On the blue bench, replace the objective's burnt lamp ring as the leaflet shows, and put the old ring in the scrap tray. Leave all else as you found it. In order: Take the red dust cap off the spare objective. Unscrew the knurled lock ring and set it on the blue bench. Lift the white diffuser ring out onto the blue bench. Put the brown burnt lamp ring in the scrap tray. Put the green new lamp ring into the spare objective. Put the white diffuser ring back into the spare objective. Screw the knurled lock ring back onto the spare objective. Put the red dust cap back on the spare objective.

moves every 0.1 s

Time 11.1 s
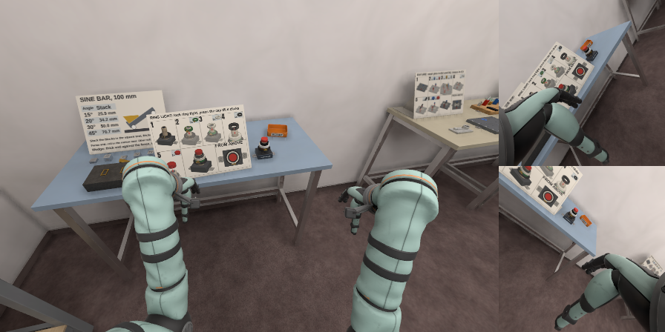C540 R566606331500600500508500600081t513490603i518589604m503590605e557620266 L462604337500600500492500400081t513510603i518411604m503410605e462619273 E505537

R500498499 L500499499
E509499
E531498
E562496
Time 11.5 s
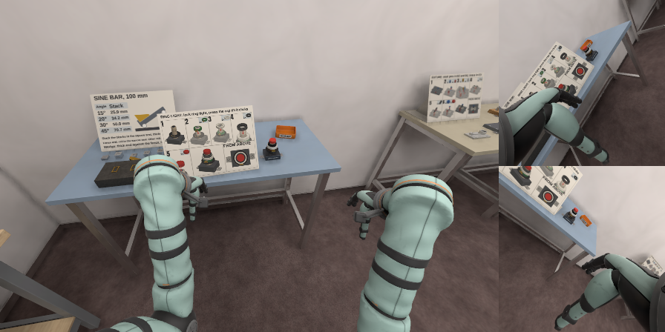C539 R573606326500600500515500599081t513490603i518589604m503590605e559620262 L470604340500600500485500401081t513510603i518411604m503410605e465619276 E509537

E594494
L499498499 E621493
E638492
R499499499 E643491
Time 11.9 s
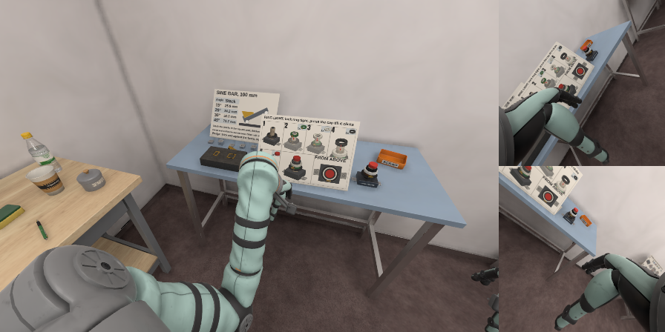C537 R612607276500600500563500578081t513490603i518589604m503590605e568621228 L530605341500600500437500422081t513510603i518411604m503410605e493620287 E539535

E635491
E616493
E587495
E552497
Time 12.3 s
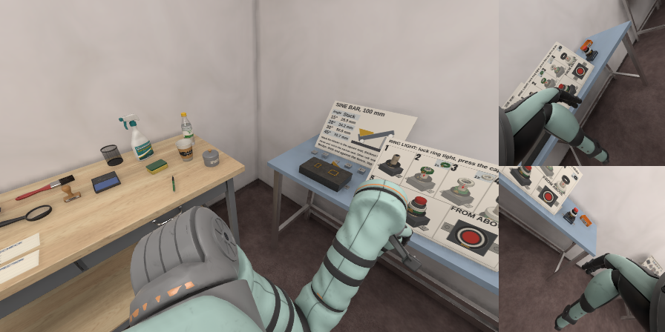C534 R621608218500600500592500539081t513490603i518589604m503590605e559622196 L579606314500600500408500461081t513510603i518411604m503410605e522621284 E567533

hold
hold
hold
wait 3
E498500
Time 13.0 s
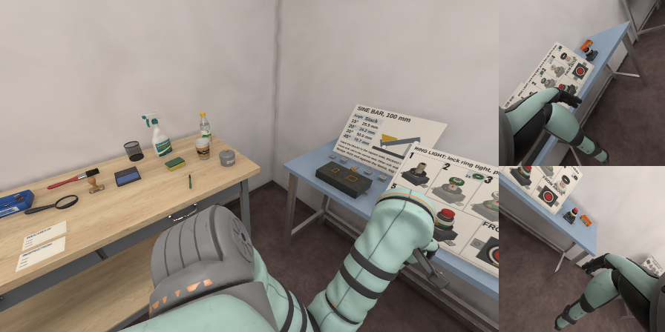C534 R621608212500600500594500534081t513490603i518589604m503590605e557622193 L583606310500600500406500466081t513510603i518411604m503410605e525621283 E570533

E484504
E458510
E426518
E395525
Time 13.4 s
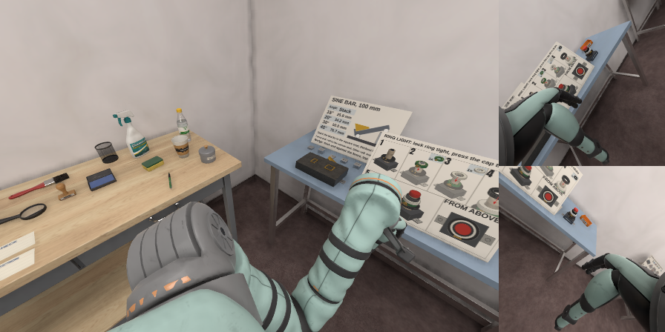C536 R622607231500600500588500548081t513490603i518589604m503590605e562621203 L570605321500600500412500452081t513510603i518411604m503410605e516620286 E561535

E371531
E356535
E353536
E362534
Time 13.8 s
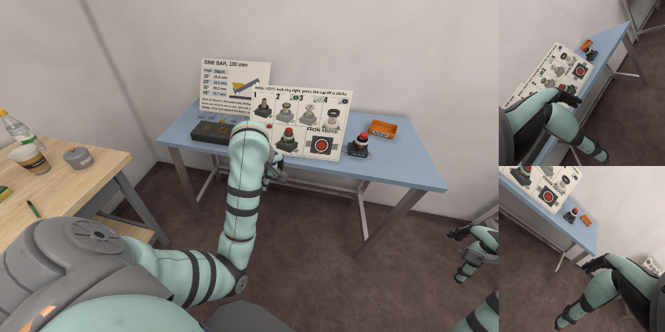C546 R600604300500600500546500589081t513490603i518589604m503590605e566618243 L506602346500600500454500411081t513510603i518411604m503410605e482616286 E527543

E382529
E411521
E446513
hold
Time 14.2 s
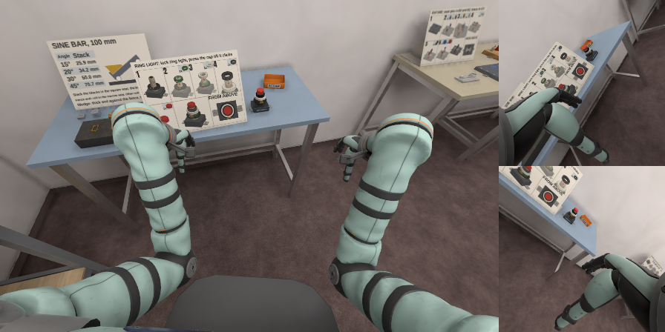C552 R561602337500600500503500600081t513490603i518589604m503590605e555616271 L456600338500600500497500400081t513510603i518411604m503410605e460614274 E502550

hold
hold
hold
hold
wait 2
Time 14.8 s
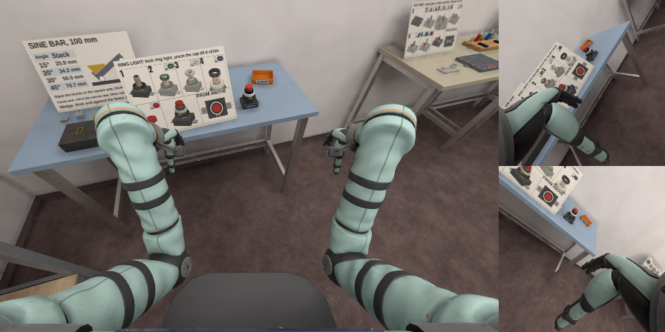C552 R557601339500600500500500600081t513490603i518589604m503590605e553616273 L453599336500600500500500400081t513510603i518411604m503410605e458614272 E500550

Le492502501
Le484503502
Le485502501
hold
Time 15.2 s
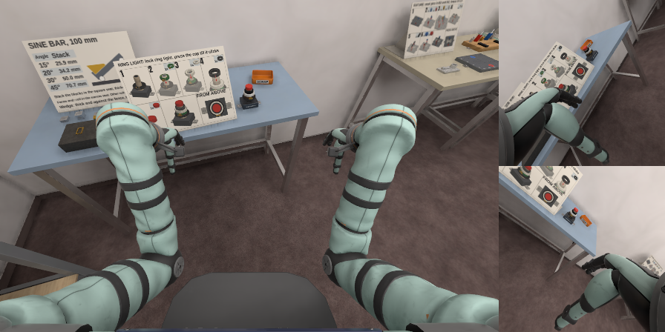C552 R557601339500600500500500600081t513490603i518589604m503590605e553616273 L453599337500600500500500400081t513510603i518411604m503410605e454615273 E500550

hold
hold
B501499501
B503496504
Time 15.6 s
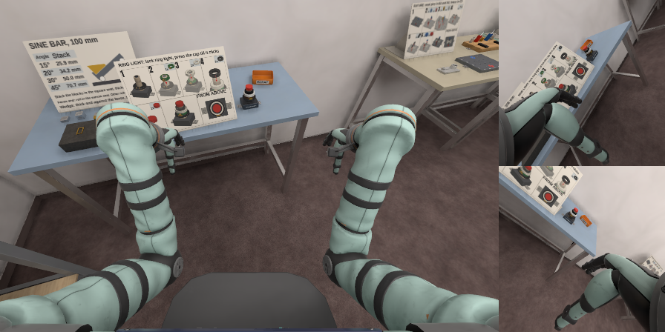C552 R557601339500600500500500600081t513490603i518589604m503590605e554616273 L453600337500600500500500400081t513510603i518411604m503410605e454615273 E500550

B506490509
B510484514
B515479520
B519473525
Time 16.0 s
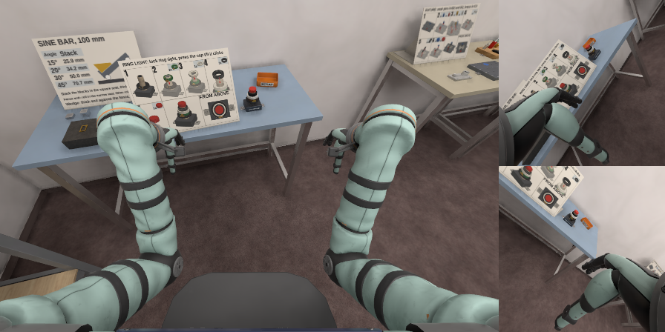C552 R558601339500600500500500600081t513490603i518589604m503590605e554616272 L453599337500600500500500400081t513510603i518411604m503410605e453615273 E500550

B522468529
B525463534
B528459538
B532455542
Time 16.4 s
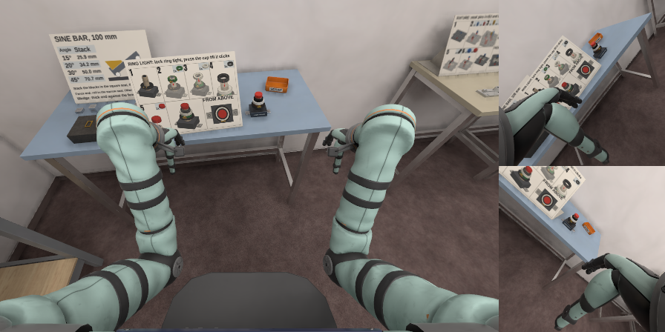C552 R557601339500600500500500600081t513490603i518589604m503590605e552616271 L453600337500600500500500400081t513510603i518411604m503410605e452615273 E500550

B534452545
B536449547
B538447549
B540445552
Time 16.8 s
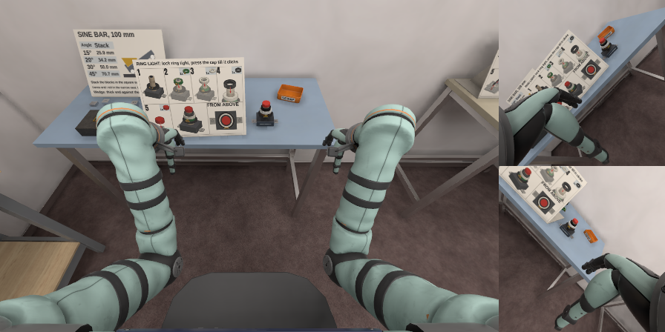C552 R557602339500600500500500600081t513490603i518589604m503590605e551616270 L453600337500600500500500400081t513510603i518411604m503410605e451615272 E500550

B541443553
B541443553
B541443553
B541444553
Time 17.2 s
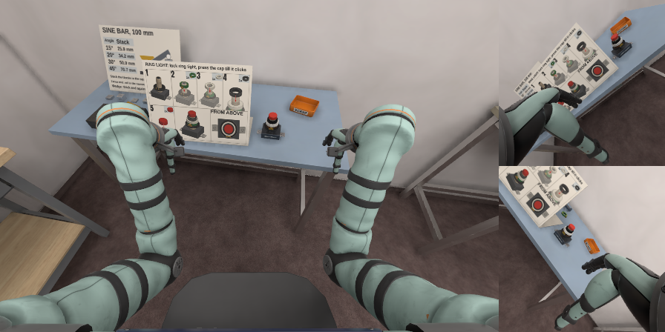C552 R557602339500600500500500600081t513490603i518589604m503590605e551616270 L453600337500600500500500400081t513510603i518411604m503410605e450615272 E500550

B540445552
B539446551
B537448549
B535451546
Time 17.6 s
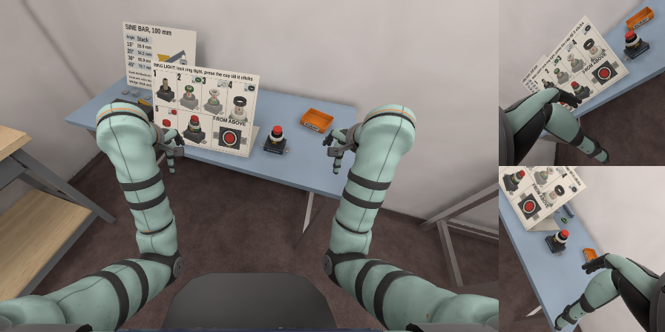C552 R557602339500600500500500600081t513490603i518589604m503590605e553616273 L453599337500600500500500400081t513510603i518411604m503410605e453615273 E500550

B532454542
B530458539
B527462536
B523466531
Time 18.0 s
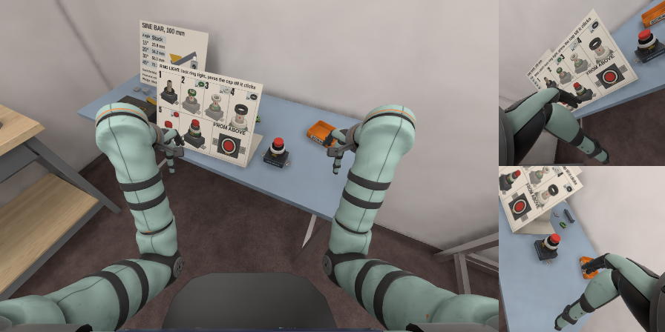C553 R557602339500600500500500600081t513490603i518589604m503590605e553616273 L452599336500600500500500400081t513510603i518411604m503410605e453615272 E500550

B519471526
B516477522
B513482517
B508488511
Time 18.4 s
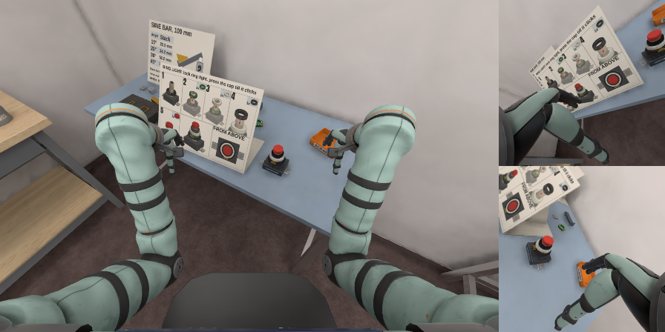C553 R557602338500600500500500600081t513490603i518589604m503590605e552616272 L452599336500600500500500400081t513510603i518411604m503410605e452615272 E500550

B504494506
hold
hold
hold
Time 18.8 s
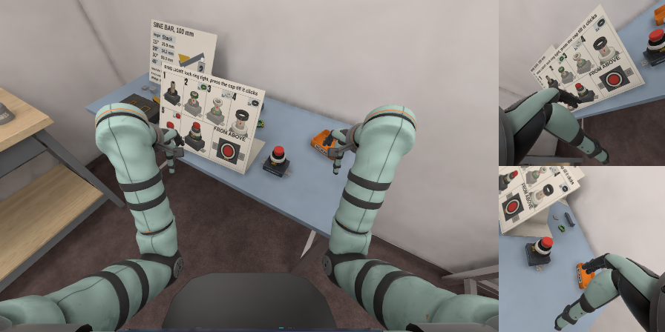C552 R557601338500600500500500600081t513490603i518589604m503590605e554616273 L453600336500600500500500400081t513510603i518411604m503410605e454615273 E500550

hold
hold
R498499502t500502501i500498501m500497500
R493499504500499500500t500508501i500492501m500492500e510500502
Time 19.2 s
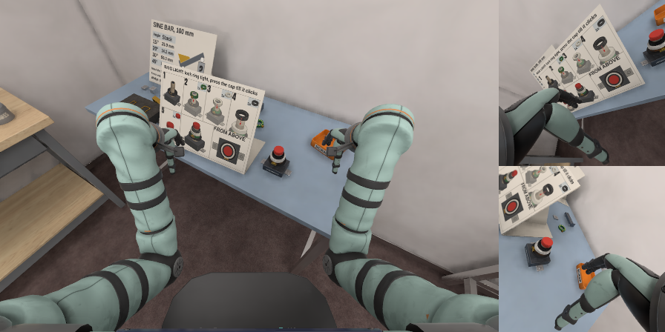C552 R556602339500600500500500600081t513491604i518588605m503588605e553616273 L453600337500600500500500400081t513510603i518411604m503410605e453615273 E500550

R487500508500498500500t500511501i500489501m500488500e518499505
R484500513500498500500t500512500i500488500m500488500e521497508
R481501517501498500500t500504501i500499500m500499500e526494511
R478502520501497501500t501518500i500489501m500494500e529490514
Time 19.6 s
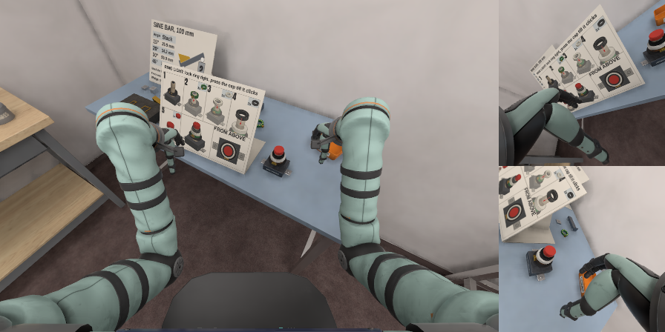C552 R550602345501600500497500600062t513502605i518576605m503577605e563614277 L453599337500600500500500400081t513510603i518411604m503410605e454615273 E500550

R477504521500497501500t500504500i500496500m500496500e528487516
R476504521500497501500t500511500i500493500m500495500e525484518
R475505520501497501500t501525495i499483498m500489499e518484517
R475506519501497501500t500496500i500501500m500499500e506488514
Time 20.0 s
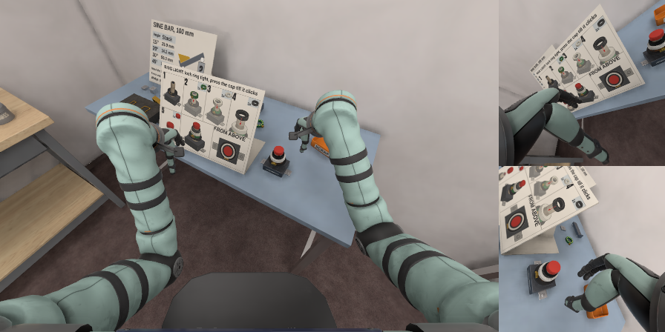C552 R539605355501600499493501600042t513515605i518568606m503572605e572608284 L453600336500600500500500400081t513510603i518411604m503410605e453615272 E500550

R475507519501496501500
R476509518501496501500t499483501
R480512515501497501500
R485513512501498501500
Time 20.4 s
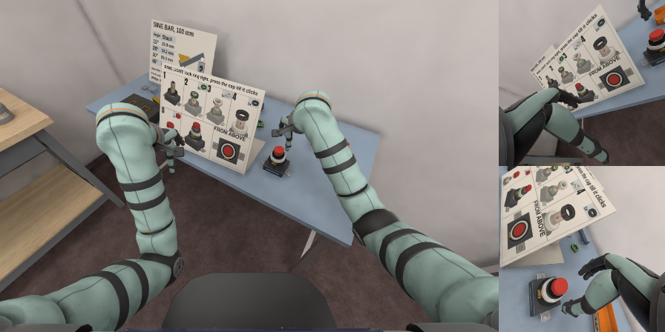C553 R529611363501600500487501599053t513506605i518572606m503573605e570604289 L453600336500600500500500400081t513510603i518411604m503410605e454615272 E500550

R491511507
R495507502501499501500
R498503500
hold
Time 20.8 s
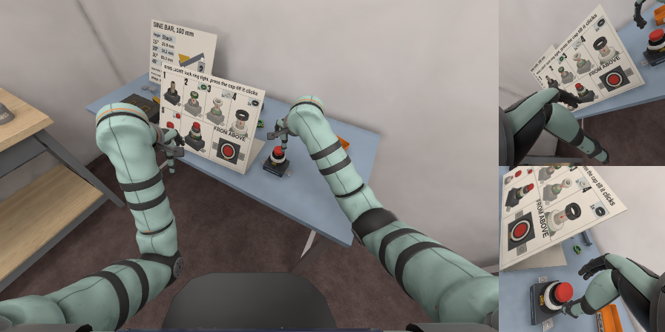C552 R527614365500600500486500599054t513506605i518572606m503573605e570604289 L453600336500600500500500400081t513510603i518411604m503410605e454615272 E500550

R500498499
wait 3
R500497498
hold
hold
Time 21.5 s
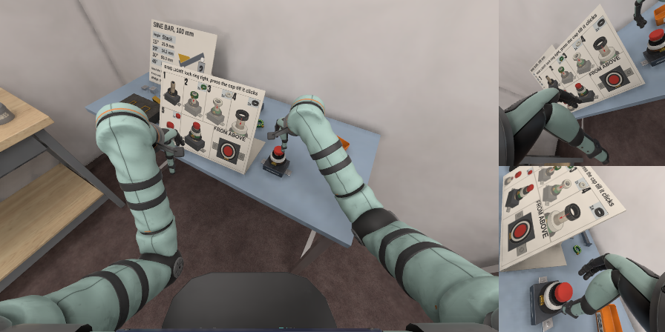C552 R527614365500600500486500599054t513506605i518572606m503573605e570604289 L453600336500600500500500400081t513510603i518411604m503410605e454615273 E500550

hold
R500500499
R500501500
R500504500
R500506500
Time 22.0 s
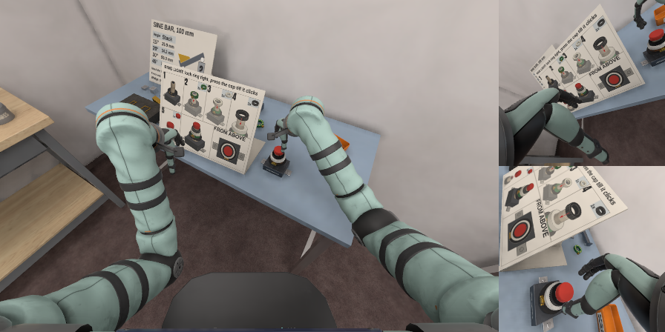C552 R527615365500600500486500599054t513506605i518572606m503573605e570604289 L453600336500600500500500400081t513510603i518411604m503410605e454615272 E500550

R500508500
R500510500
R499511500
R499511500
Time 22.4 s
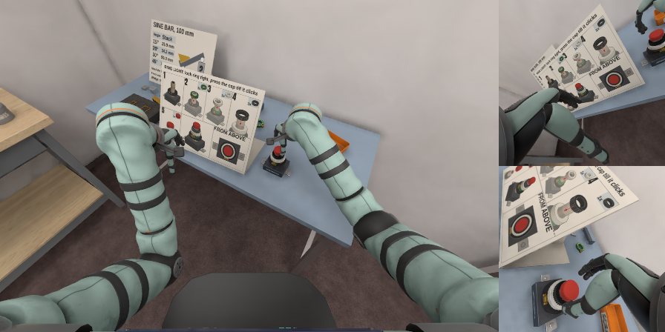C552 R527620366500600500486500599054t513506605i518572606m503573605e570605287 L453600336500600500500500400081t513510603i518411604m503410605e454615273 E500550

R500509499
R500507499500499500500
R500505499
R500502499500500500500
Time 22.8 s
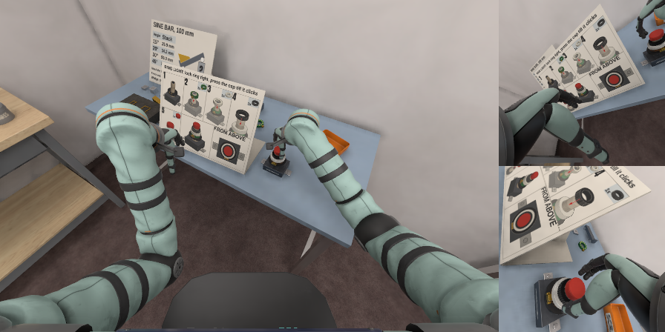C552 R527624366500600500486500599054t513506605i518572606m503573605e571606286 L453600336500600500500500400081t513510603i518411604m503410605e454615273 E500550

R500500499
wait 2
Rt500501500m500497500
Rt500503500i500497500m500495500
Rm500495500
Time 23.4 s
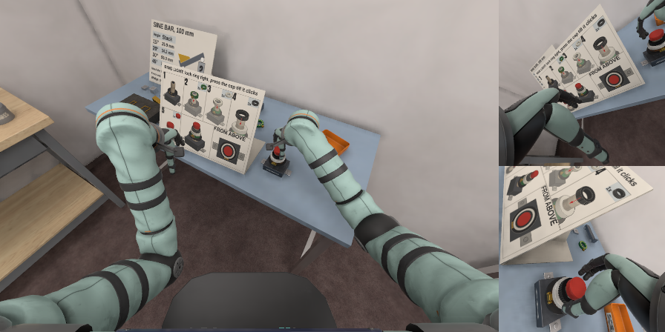C552 R527625366500600500486500599052t513507605i518572606m503570605e571606286 L453600336500600500500500400081t513510603i518411604m503410605e454615273 E500550

Rt500503500m500495500
Rt500503500i500496500m500495500
Rt500503500m500495500
Rt500504500i500495500m500495500
